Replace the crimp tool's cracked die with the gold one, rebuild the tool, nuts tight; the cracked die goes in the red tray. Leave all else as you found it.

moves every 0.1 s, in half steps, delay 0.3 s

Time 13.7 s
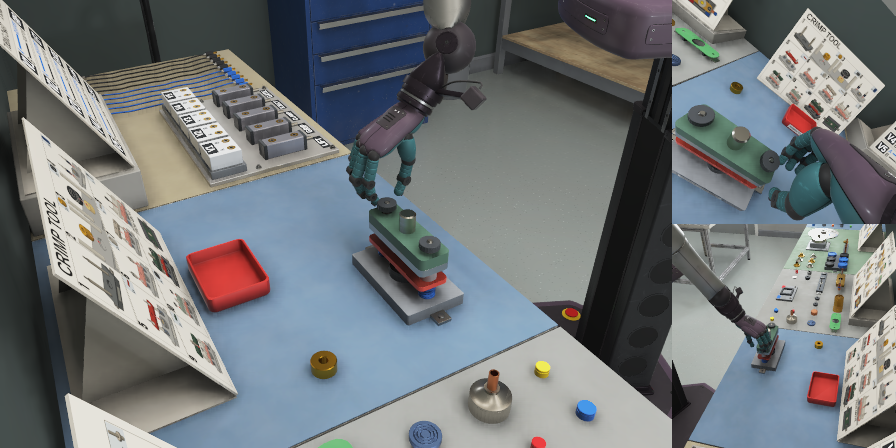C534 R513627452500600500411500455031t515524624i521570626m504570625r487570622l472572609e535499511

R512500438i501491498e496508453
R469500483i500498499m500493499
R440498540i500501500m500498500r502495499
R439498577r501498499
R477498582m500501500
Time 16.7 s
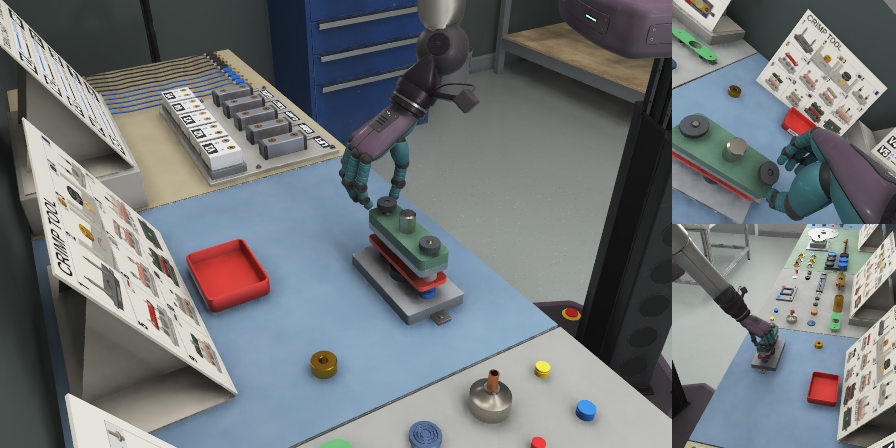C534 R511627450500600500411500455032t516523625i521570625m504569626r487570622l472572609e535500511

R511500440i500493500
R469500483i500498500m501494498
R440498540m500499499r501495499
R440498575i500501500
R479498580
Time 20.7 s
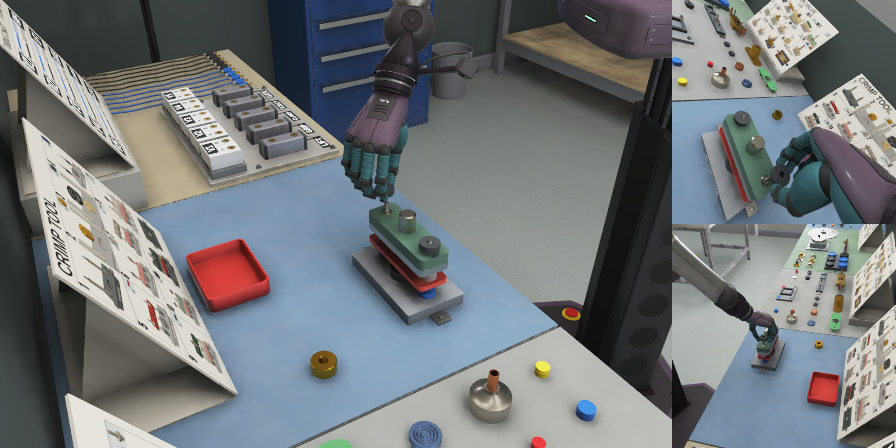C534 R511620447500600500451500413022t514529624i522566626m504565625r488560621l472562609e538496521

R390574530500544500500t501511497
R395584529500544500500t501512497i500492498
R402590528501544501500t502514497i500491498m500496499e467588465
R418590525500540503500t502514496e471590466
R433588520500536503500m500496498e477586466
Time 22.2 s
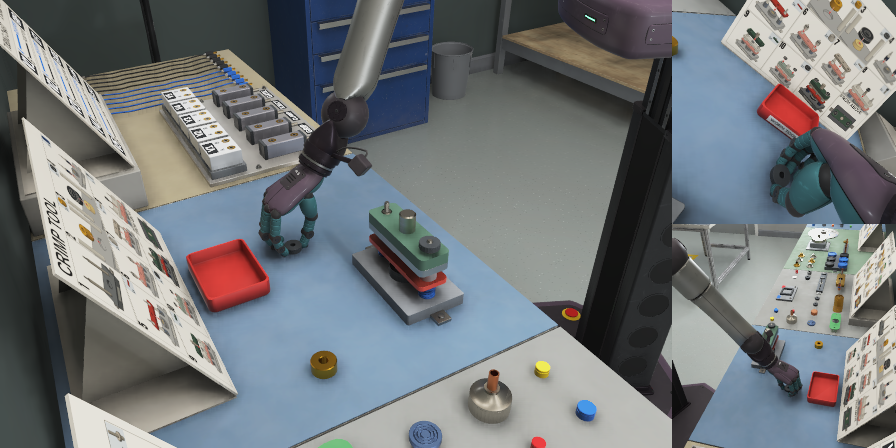C534 R475654456500600499411500455022t514528624i521566625m504564625r488560621l472562609e528527507

Rt500505499i500496499m500499500
R501496501t500500501i500500501m500499500
R501486501t500498500i500502500m500502500r500502500l500502500
R504476501t500496500i500504500m500504500r500505500l500505500
R508458497t501490499i500510499m500511500r500513500l499515500
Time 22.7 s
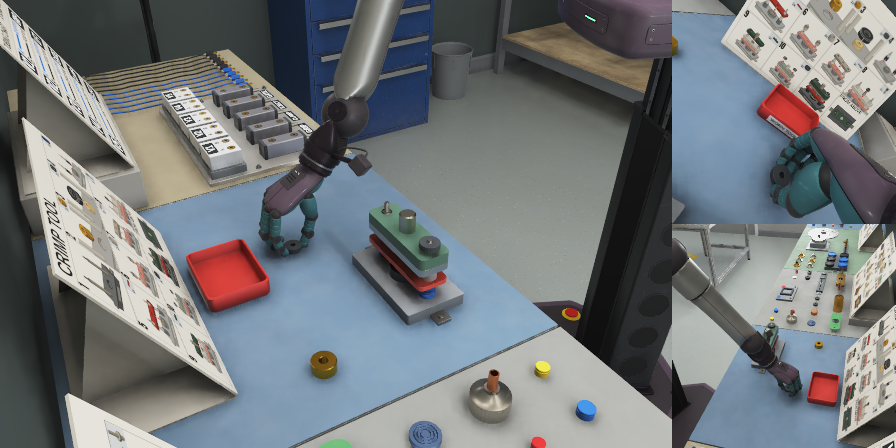C534 R475654456500600499411500455023t514527624i522567626m504565625r488560621l472562609e528527508

R515442492r500513500l500514500
R530424481t501494500i500505500r500511500
R547414469r500505500
R566410457
R578410449l500501500
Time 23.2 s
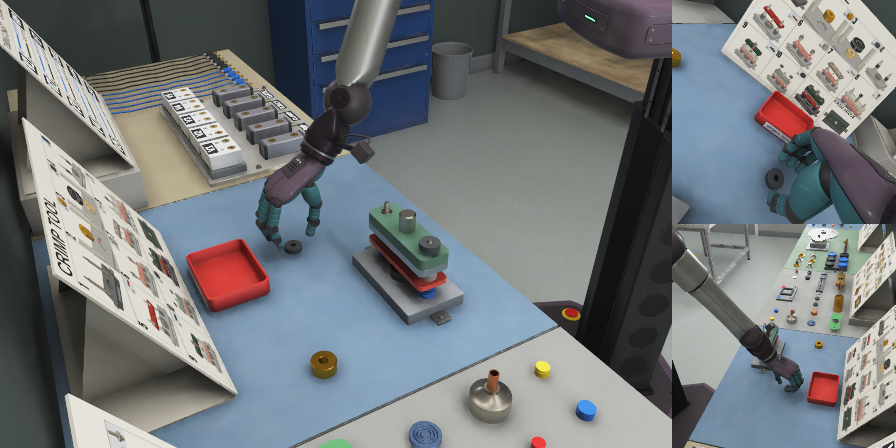C534 R477645455500600499411499455044t515517624i522577625m503576625r487575621l472577609e529518507

R588416442
R593422439e536416449
R596428436e538424446
R600432434e542430444
R601438433e544436440
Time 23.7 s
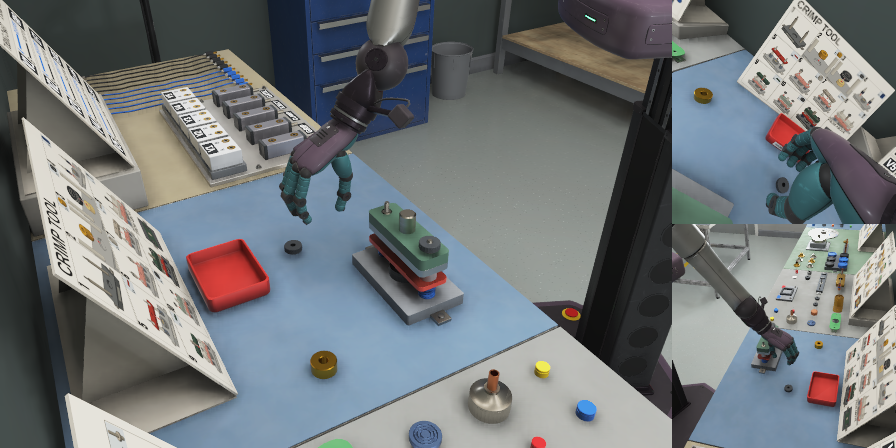C534 R492627444500600499411499455045t515517624i522577626m503576625r487577621l472579609e535499498

R605446431e543446437
R605464431e535464437
R603486434e524486438
R585516445e506516443
R566542457e489542450
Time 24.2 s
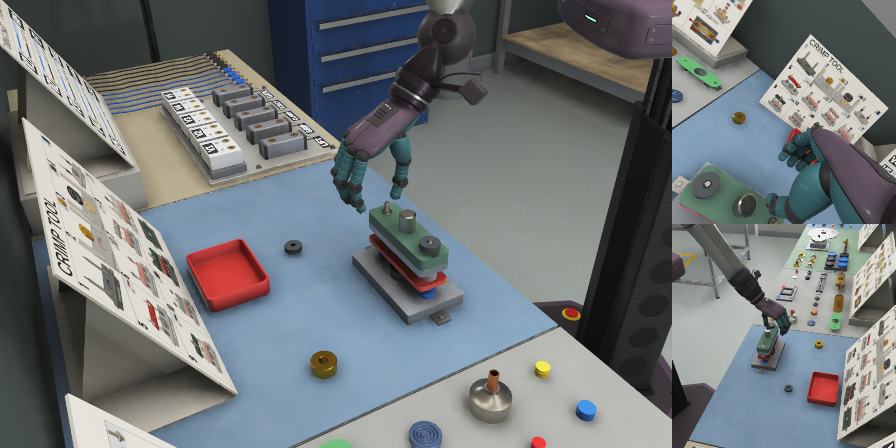C534 R513615429500600499411499455045t515517624i522577626m504576625r487577621l472579609e544486486

R541558475e477558463
R525558487e475560474
R512548495500500500500e478550486
R506536500
hold
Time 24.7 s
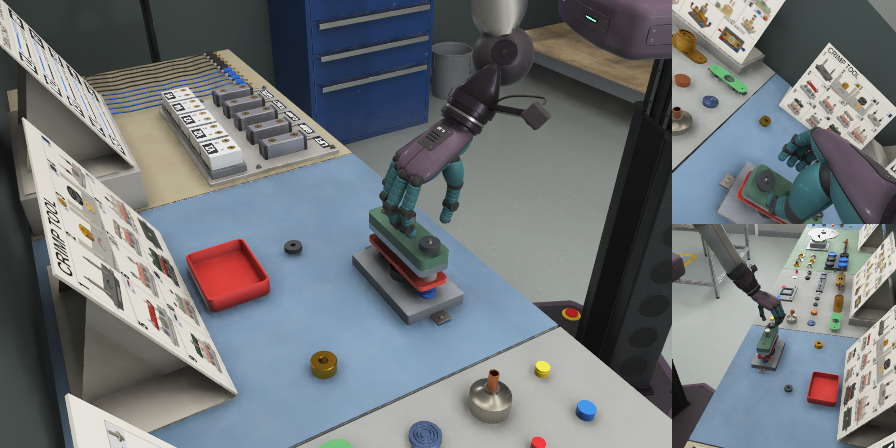C534 R526623420500600500411500455045t515517624i522577626m504576625r487577621l472579609e542493477

R501508501
hold
hold
hold
R503500503t500505500i499494500m500495500r500495500l500494500
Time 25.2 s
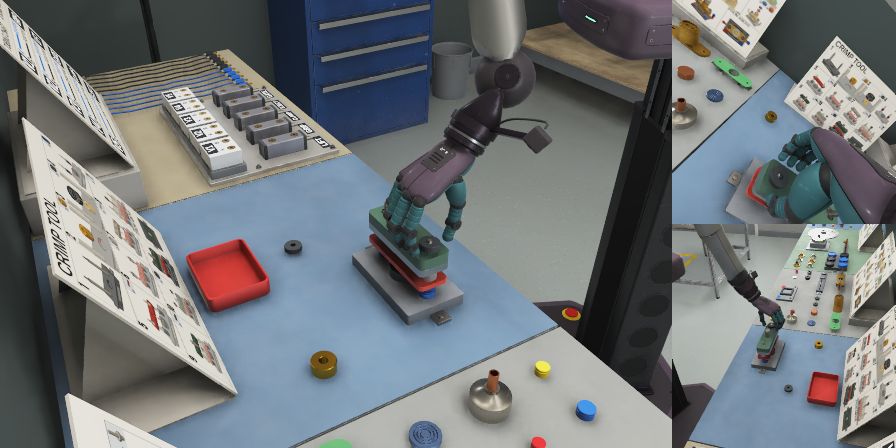C534 R527628420500600500411500455045t515517624i522577626m504576625r487577621l472579609e540498476

R503504503
Rt500505500i500494500m500495500r500495500l500494500
R500502503t500504500i500494500m500495500r500495500l500494500
Rt500504500i500494500m500495500r500495500l500495500
Rt500504500i500494500m500495500r500495500l500495500
Rt500504500i500499500m500495500r500495500l501495500
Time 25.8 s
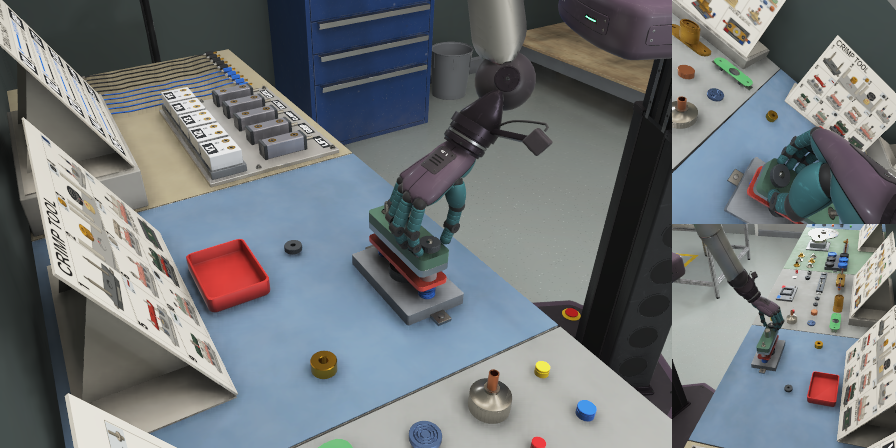C534 R527628420500600500411500455032t515522624i521569626m504570625r487570621l472571609e540499476

Rt500504500m500495500r500495500l501495500
Rt500499500m500495500r500495500l500495500
Rt500507498i500493498m501499499r500495500
Rt501521494i499486496m501496498l500498500
R503498503500494500500t503532488i499482494m501493496
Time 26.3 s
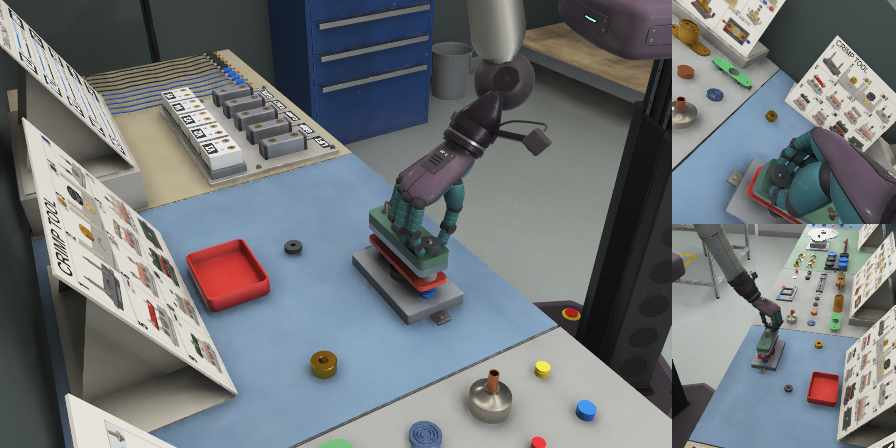C534 R526628420500600500411500455025t515526625i521567626m503564626r487563621l473564609e540499476

R501498501500468500500i499482494m500492496
R501498501500436500500t504531488i499480493m500490496r500499500l500499500
R501498501500412500500
R503498500500402500500t504534486i500478492
R503498500500398500500i500477492
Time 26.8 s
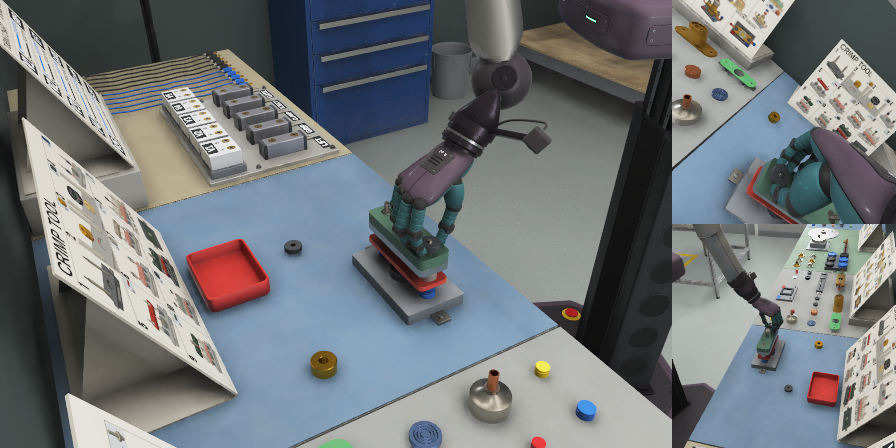C534 R526629420500600500418500442020t515529624i521565625m504562624r488558621l472561609e539499479

R506498500499396499500t499533485m501495498
R506498500499396499500t495533485
R507498501499402499500
R507498501499430499500t493532486i500475491
R504498501499462499500
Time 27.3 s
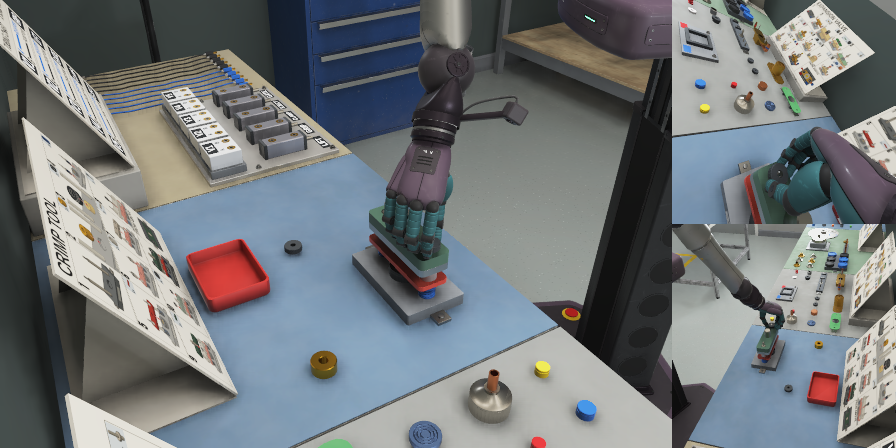C534 R526628420500600500476500403018t523530624i520567626m504559624r488558621l472560609e533504498

Ri499477491m501491496
Rt502525491i499481494m501492497
R503498500500500500500t503522492i498483494
Rt504522492
Rt502512497i499492498m500496499
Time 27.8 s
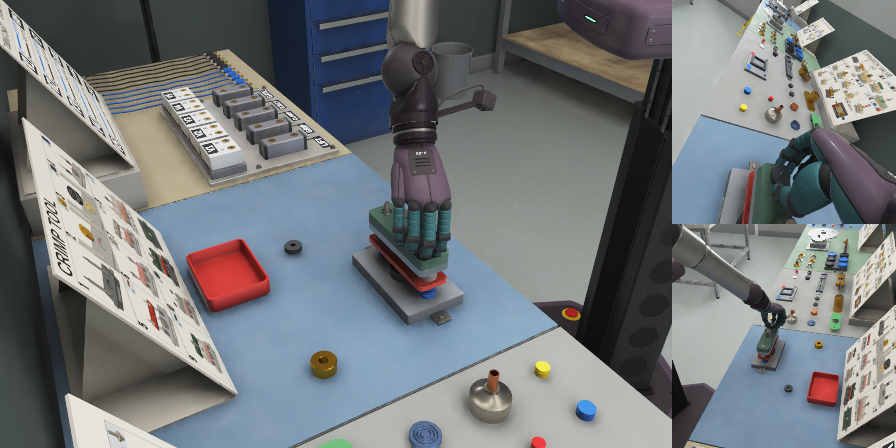C534 R526628420500600500507500400019t512530624i523565626m504564625r488558621l472560609e531511506

R501496501t500501500i501500500m499500500
R501494501t500499500i501503500m500502500r500502500l500502500
Rt500497500i501504500m500505500r500505500l500505500
R503496500500524500500t501494500i500506500m501507500r500512500l500510500
R503498500500568500500t502495500i499503500m500505500l500510500
R503500500500610500500t502498500m500501500e527428401
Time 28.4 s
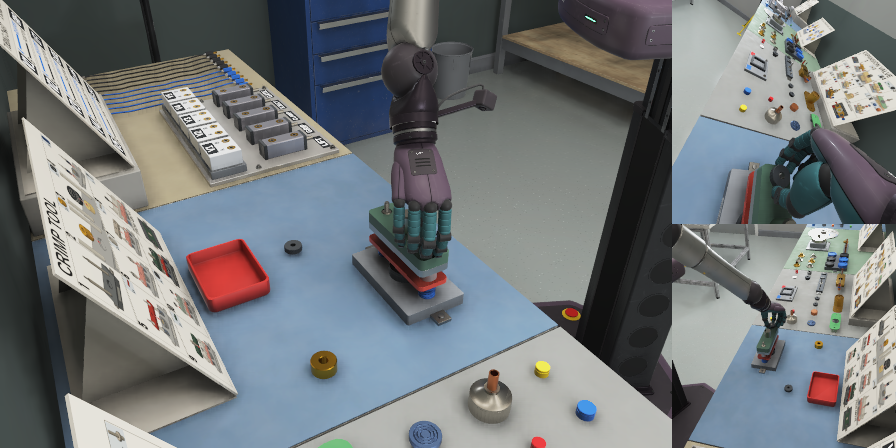C534 R526628420500600500507500400024t512527624i523567626m504565625r488559621l472561609e531511506

R501498501500632500500t502501500i499499499
R508498510501616501500
R521496516503574503500
R540496504i499500500
R555496475
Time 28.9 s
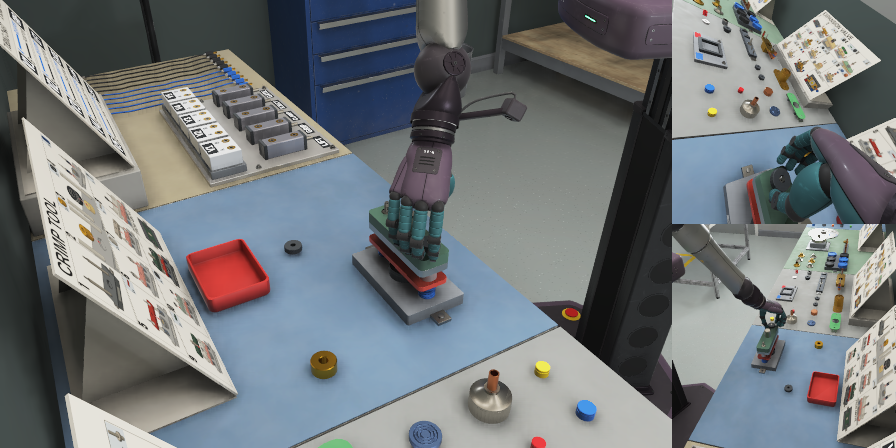C534 R527628419502600499450500413032t514523624i522570625m504570625r487570621l472572609e536500488

R543500458500502500500
R501500460m501493498
R453500493m501497499
R418498534
R432498563m500501500
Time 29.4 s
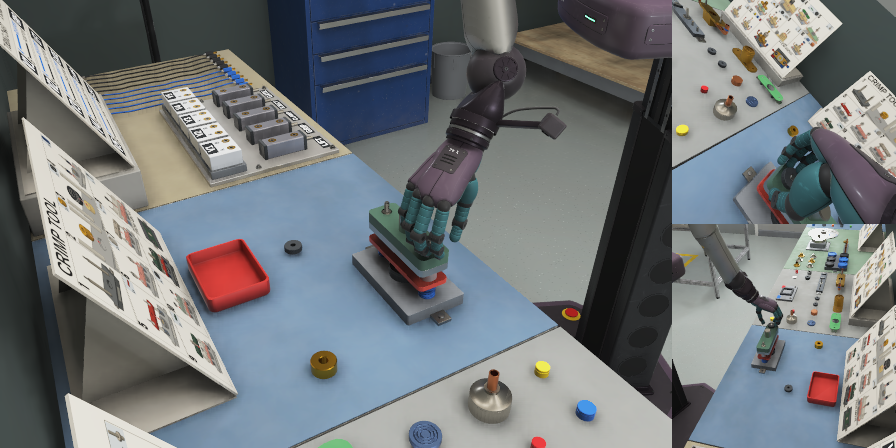C534 R533627416500600499432500427032t514523624i521570625m504571625r487574622l472572609e540498477

R474498571t499501500
R514498547t495506499e489502542
R553498504m500500501e499502501
R569498465t500501500
R576500439
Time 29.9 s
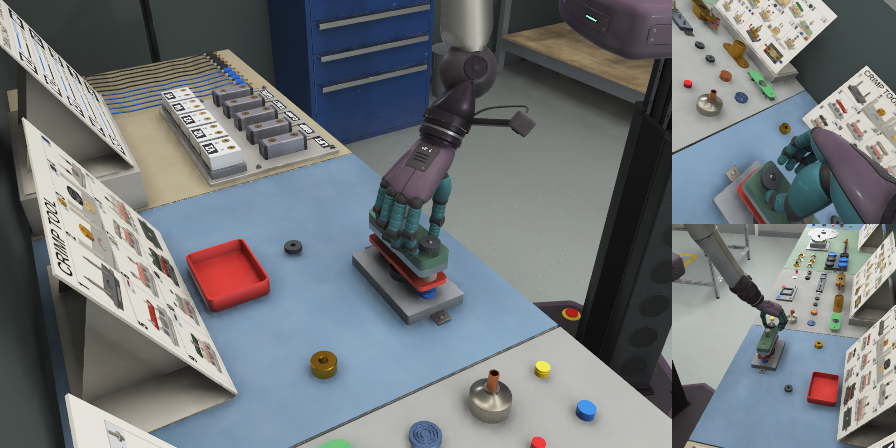C534 R523627422500600500432500427034t516521625i521570625m504570625r487570621l472572609e537498485

R552500439i501492499
R503500457m501493498
R452500494i500499500m500497499
R417498535
R432498563i500501500m500501500
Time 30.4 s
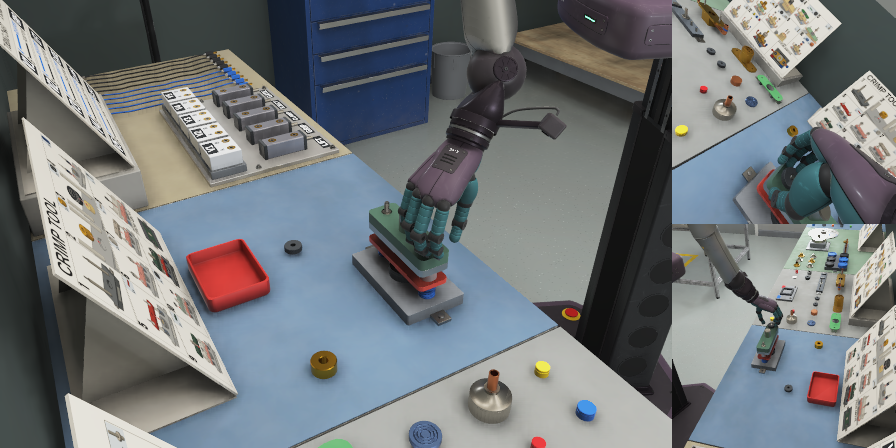C534 R533627417500600499432499427032t515524624i521570625m504572626r487574622l472572609e539498479

R474498571
R514498547t493505499e489502542
R553498504e499502499
R569498465t500501500e509502457
R578498438t501500500e518502430
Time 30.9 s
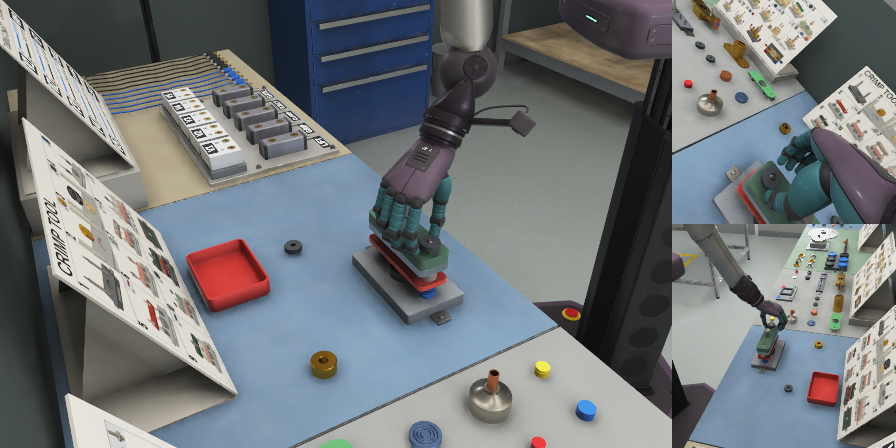C534 R523627423500600500432500427032t516523625i521570625m504570625r487570621l472572609e537498488

R553500438i501492500e516502434
R503498457m501493499e511502461
R452500494i500499500e497502503
R417498535i500501500m500499500e487502545
R431498562e482504565
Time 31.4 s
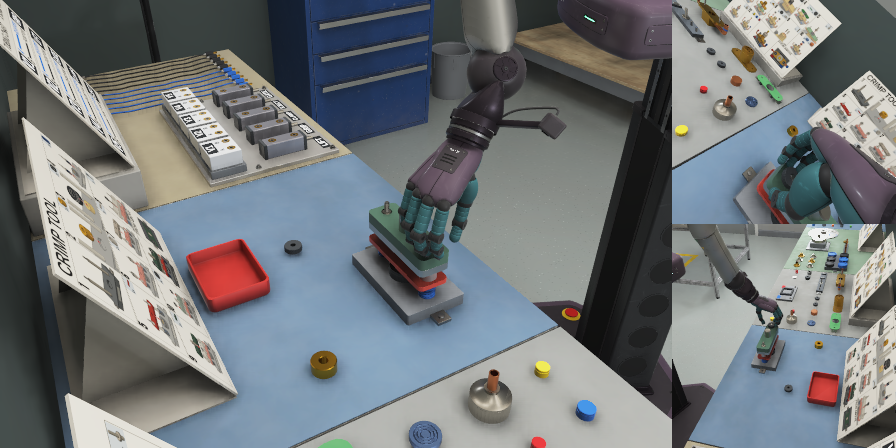C534 R533627417500600499432499427032t515524624i521570625m504572626r487574622l472572609e539498480

R474498571e485500567
R514498547t494505500e491500540
R553498504t498503500e501500496
R568496464e508502459
R578498438
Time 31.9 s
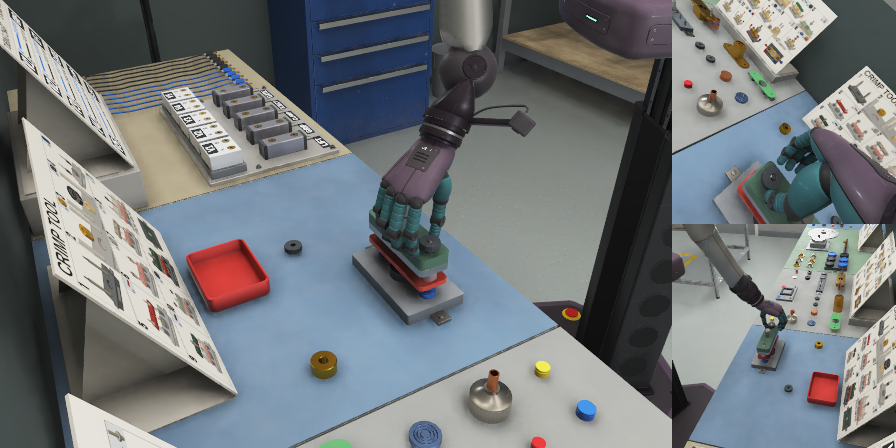C534 R523627423500600500432500427032t516522624i521570626m504569625r487570621l472572609e537498488

R554500441i500492499
R503500457
R452500494i500499500
R417498535i500501500
R432498563
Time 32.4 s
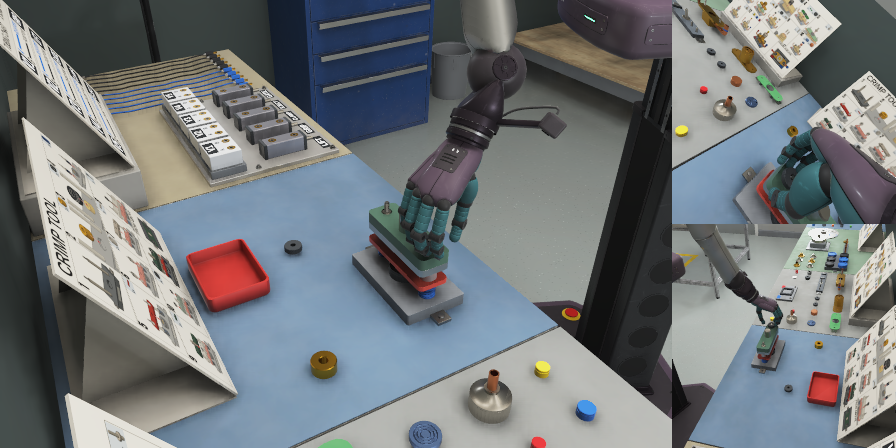C534 R534627416500600499432500427031t515524625i521569626m504571626r487574622l472572609e539498479

R474498571t499500500
R502496558t494505499
R517498532
Rt500501500
hold
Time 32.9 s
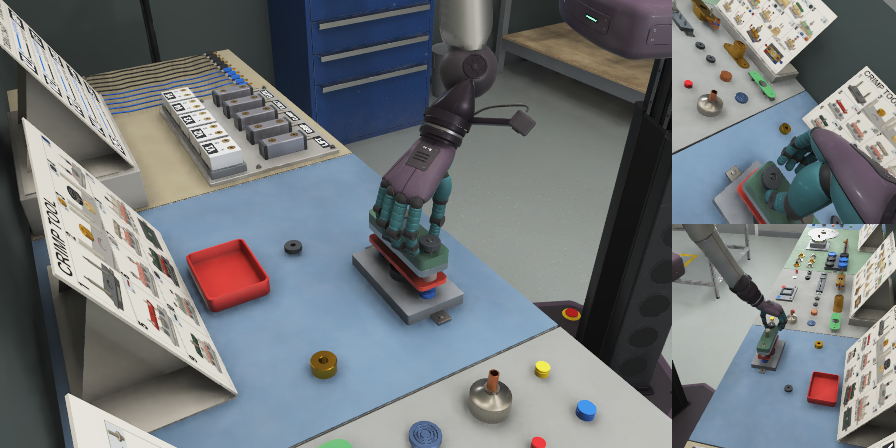C534 R523627423500600500432500427032t516523625i521570625m504570625r487570621l472572609e537498489

hold
hold
R526498486e503502481
R548498465e506504460
R569498441e512504436
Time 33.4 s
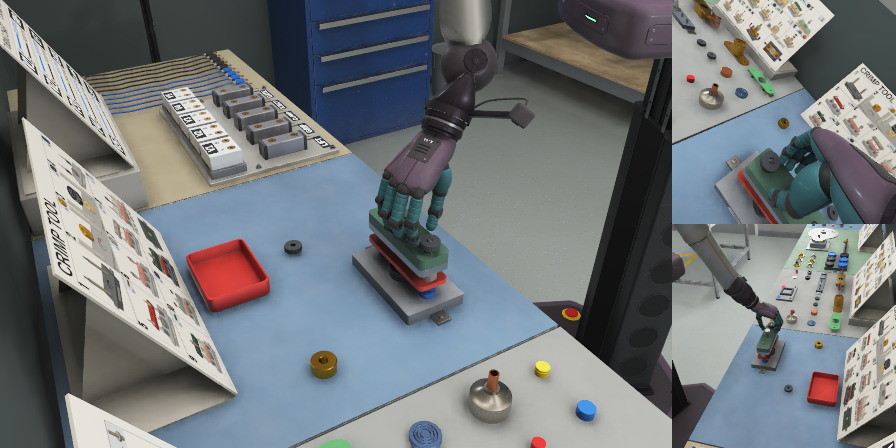C534 R524627426500600499432500427031t515524625i521570626m504570625r487570621l472572609e536498490

R573500431i502494499e516506426
R533500446i501492499e513506444
R476500473i500498500m500494499e503502481
R430498515i500501500m500499499r501495499e491502525
R416498551r500499500e486500557
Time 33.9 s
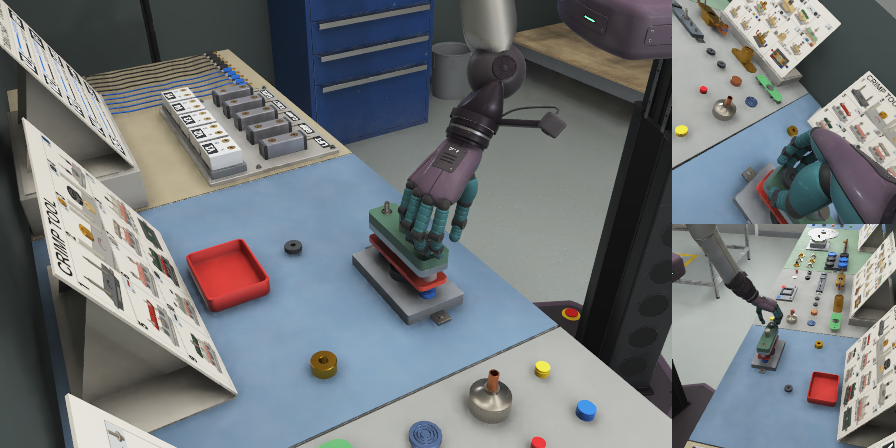C534 R534627416500600499432500427031t515524625i521569625m504571626r487574622l472572609e539498480

R454498569i500501500m500501500e485500567
R492498566t495502499e489500557
R535496527t495505498e495500520
R562498486t499501499e503502476
R572498450e511504440
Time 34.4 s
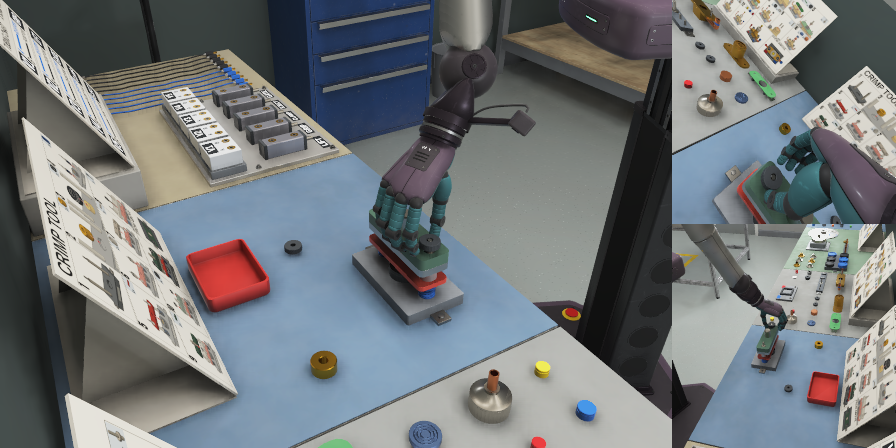C534 R523627423500600500432500427032t516523625i521570625m504570625r487570622l472572609e537498488

R573500434e515504430
R530500446i500493499m501496499e513504447
R477500471t500500501i500498500m501494499e506502478
R430498515r501495499e494500522
R419496551i500501500m499500500r500499500e486500557
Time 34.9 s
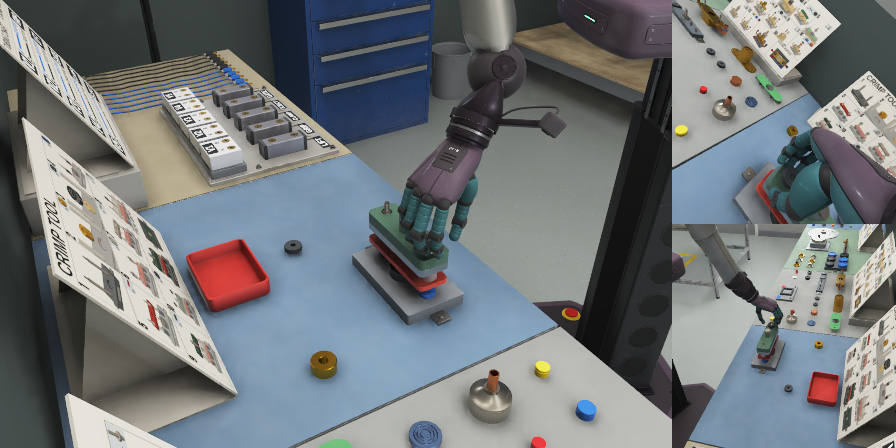C534 R533627417500600499431499427033t515524624i521570625m504572626r486574622l472572609e538498483

R453496570m500501500e484500572
R492498566t495503499
R535498527t496506499
R562500486t499501499
R572498450
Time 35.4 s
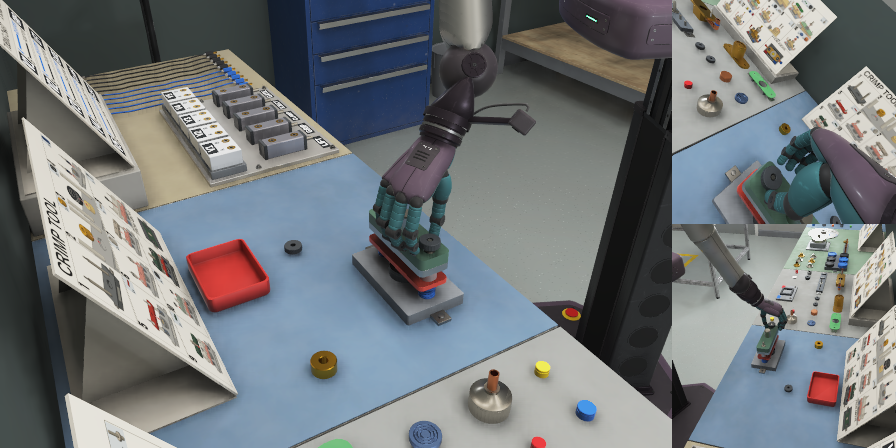C534 R523627423500600499432500427032t515523625i521570625m504570625r487570622l472572609e536498489

R573500434i501494499
R530500446t501500500i500493499m500496499
R477500471i500498500m500494499
R430498515r501495499e493500526
R419496551i500501500r501499500e485500562
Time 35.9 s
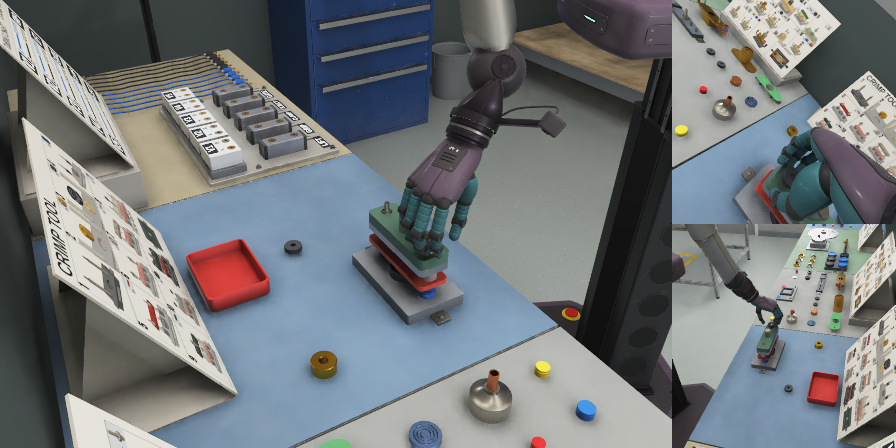C534 R533627417500600499432499427032t514524624i521570625m504573626r486574622l472572609e537498483

R454498569i500501500m500501500e484500572
R492498566t494502500e489502557
R535498527t495505500e497502519
R562498486t499501500e503502476
R572498450e510504441
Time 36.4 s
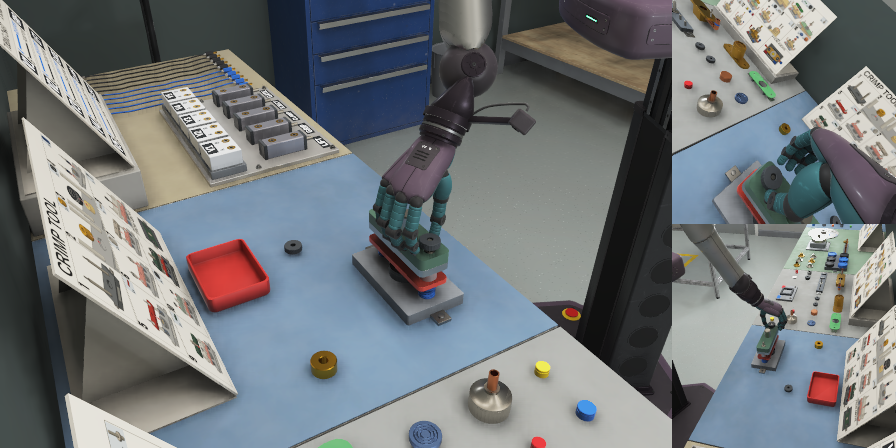C534 R523627423500600500432500427032t516523624i521570625m504570625r488570622l472572609e536499489

R573500434i501494500e515504427
R530500446i500493499m501496499e513506444
R477500471i500498500m501494499e505500480
R430498515r500495499e494500524
R419498551i500501500m499500500r500499499e487500556
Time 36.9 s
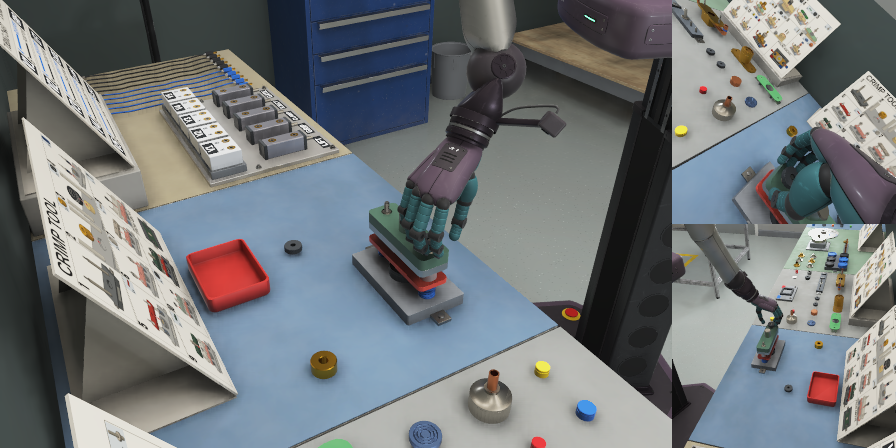C534 R534627416500600499432500427032t515524624i521569626m504571626r487574623l472572609e538499481

R454496569m500501500e487496569
R492496566r500501500e489500560
R535498527t496505499e495502520
R562500486t499502500e503504476
R572498450e510504441
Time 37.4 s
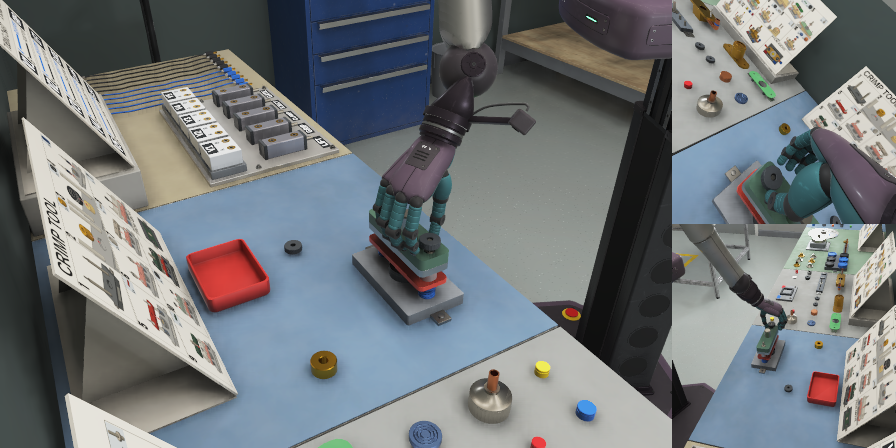C534 R523627423500600500432500427033t515522625i521570625m504570625r488570621l472572609e536499490

R572500435e513504429
R528500448i500494499m500495499e511504446
R479500473i500499500m500494499e506502476
R451498512m500499500r500496499e497498516
R457496542r500499500e491498543
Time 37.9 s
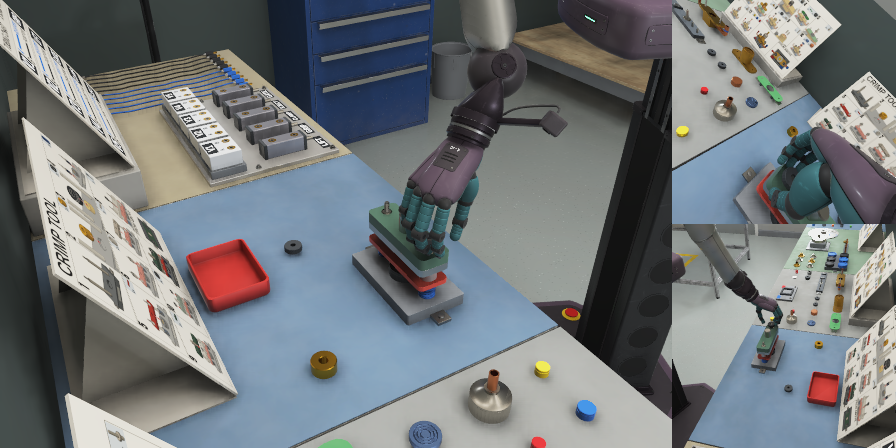C534 R533627417500600499432499427032t514524624i521570625m504572626r487575622l472572609e537499484

R477496544e491498540
Re494500524
hold
hold
hold
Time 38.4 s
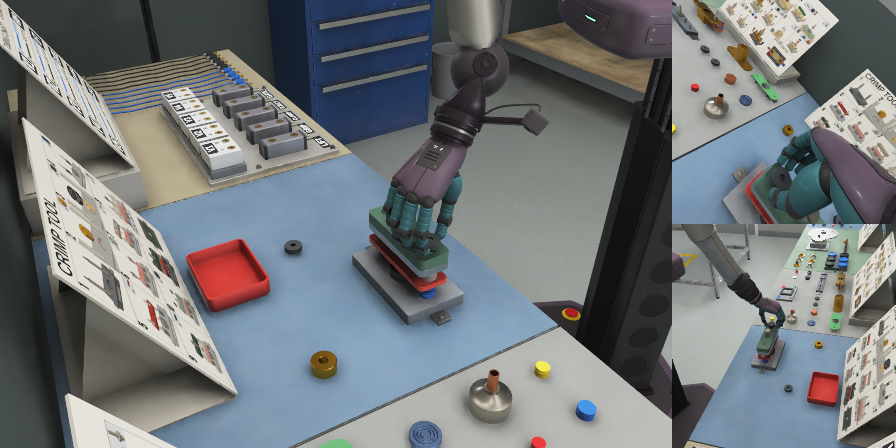C534 R526626420500600499432500427031t515524625i521570625m504570625r487570622l472572609e537499487

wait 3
R500498503
hold
hold
R501500501t500506500i500495500m500495500r500495500l500495500
hold
R501502501t500505500i500495500m500494500r500495500l500495500
Rt501500500i500500499m500494500r500495500l500495500
Rt501503499i500498499m500499499r500494500l500494500
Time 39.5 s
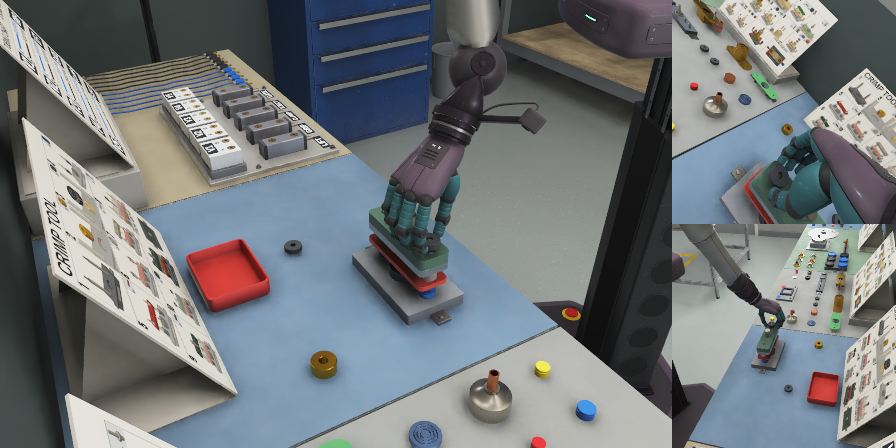C534 R526627420500600499432500427026t515526625i521568626m504567626r488568622l472569609e536499487

Rt501509498i500495499
Rt501514497i500493499m500499499
R501498501500494500500
R503498500500462500500t501512497m500497499
R500498500500428500500i499492498
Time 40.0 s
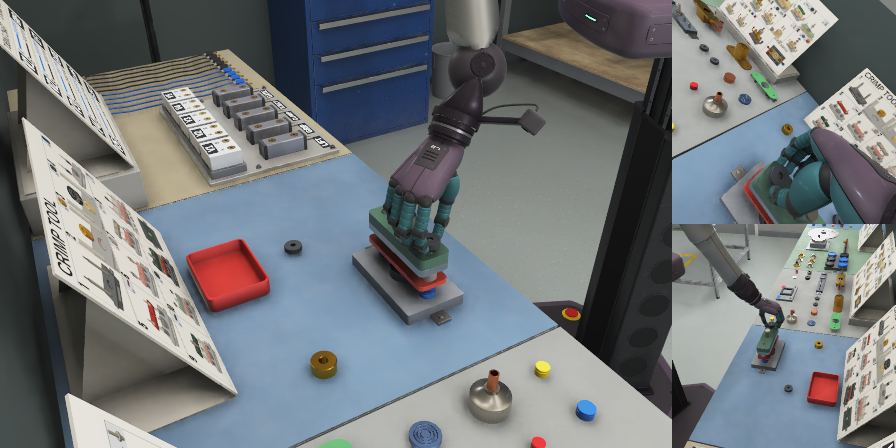C534 R526627420500600499432500427024t515527625i521567625m504564625r488560622l472561609e536499487

R500496503500418500500t502513497
R500494503500428500500t502515496
R503490503499440501500t502516495i499491498
R501482501499450501500m501497499
R500470503t502515496
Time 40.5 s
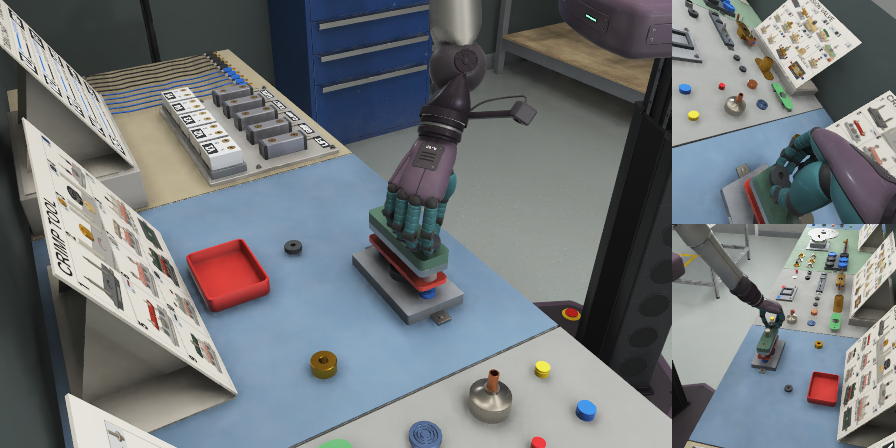C534 R526627420501600500457500410022t514528625i521566625m504564625r488560622l472561609e535500494

R499458504500488500500t502514496
R489446506500510500500t502509498i500492498m500497499
R474442511500524500500t502510498i500491498
R449456521499534499500t502512497i499490497
R426480528499540499500t502511497i499491497
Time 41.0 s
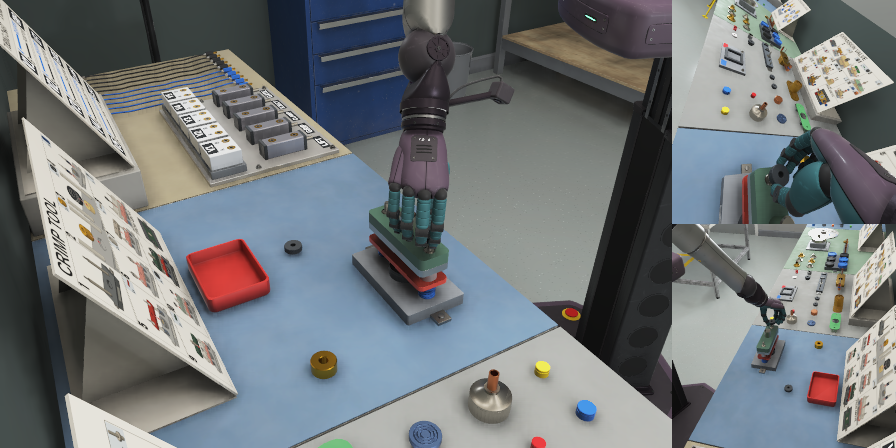C534 R526622420500600500486500401022t514529624i521567626m504564625r488560622l472561609e535499501

R408506533500544500500t502510497i499492498m500498499
R404526535500544500500
R404542535500546500500
R410552534500546500500t501512497
R415562531501546501500
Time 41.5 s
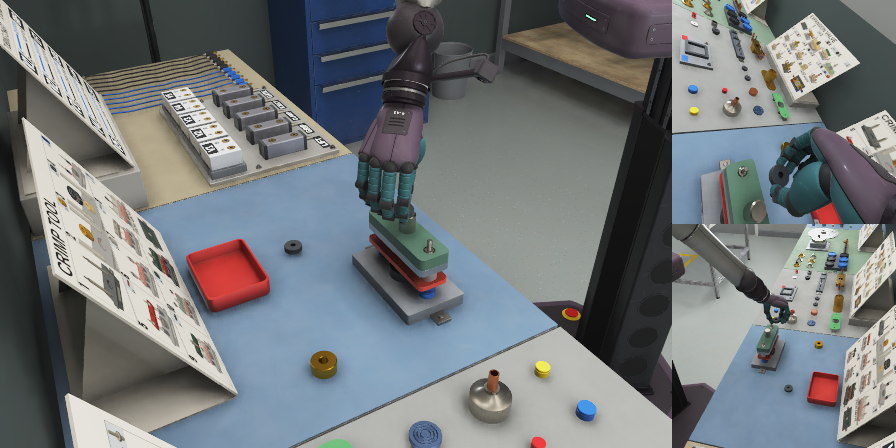C534 R513617425500600500461500408022t515528624i521567626m504564625r488560622l472561609e537494501

R422570529501546501500i499490497m500497499
R432580525500546503500t502513497e478568464
R442588523500546503500t502514496i499489497e478578464
R458592519500544503500
R471592514501542501500
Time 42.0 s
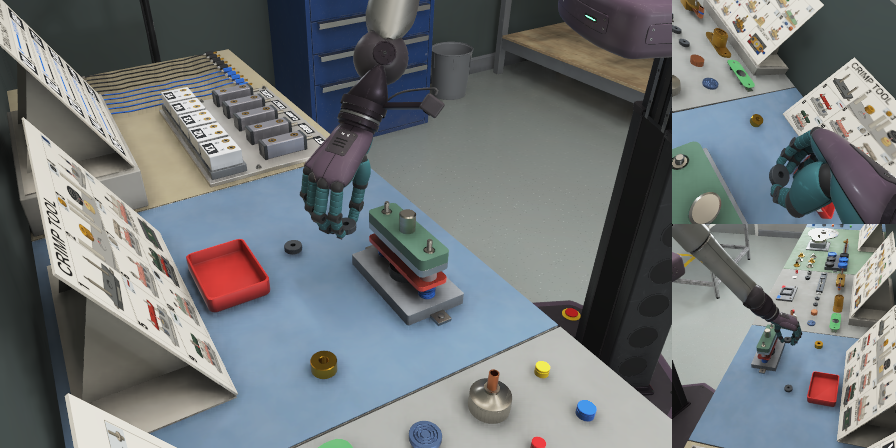C534 R494629431501600500433501425022t514529624i521567626m504564625r488560622l472561609e533505495

R485582508500536500500
R493568505500530500500
R497550503500520503500
R500534503500512503500
R501520501t502510498i500492498m501498500
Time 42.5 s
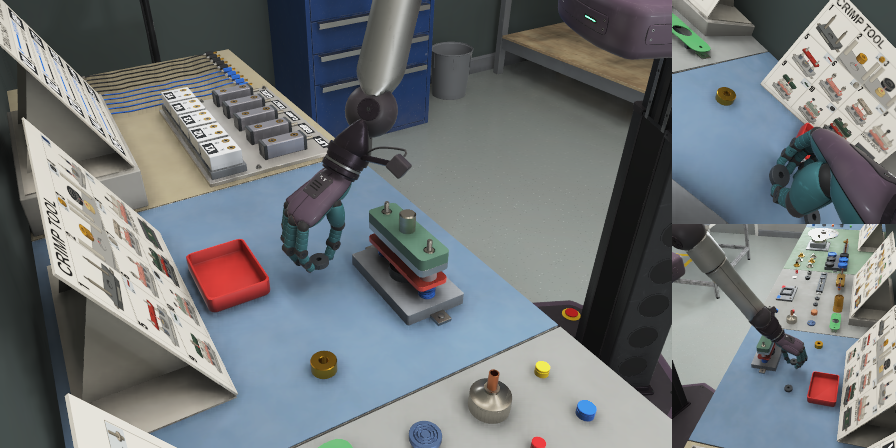C534 R486648434501600500414501449022t514529624i521567626m504564625r488560622l472561609e530520487

hold
hold
Rm500498499
hold
hold
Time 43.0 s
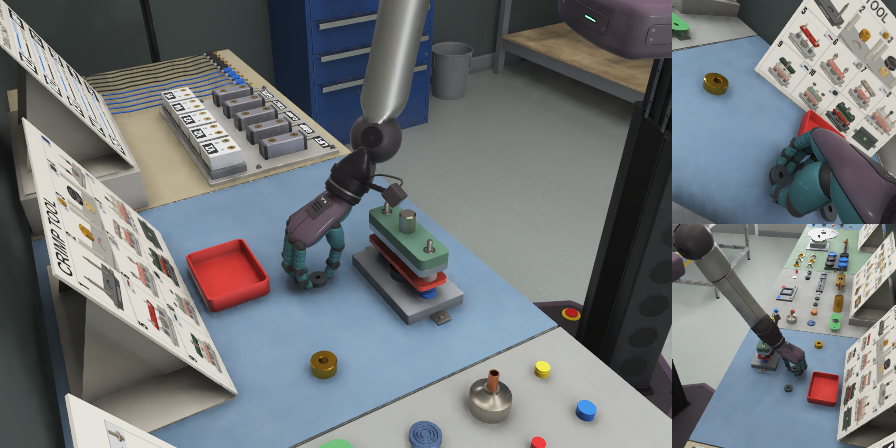C534 R485654434500600500411500455022t514528624i521567626m504564625r488560622l472561609e530524485

R503498503t501505499i500496499m500499500
R503496503t501500500i500500501m500500501
R503488503t500498500i500502500m500502500r500502500l500502500
R501478501t500496500i500504500m500504500r500505500l500505500
R501458501500498500500t500490500i500510499m500511500r500512500l500513500
R504440501t501482500i500517500m500519500r500524500l498523501
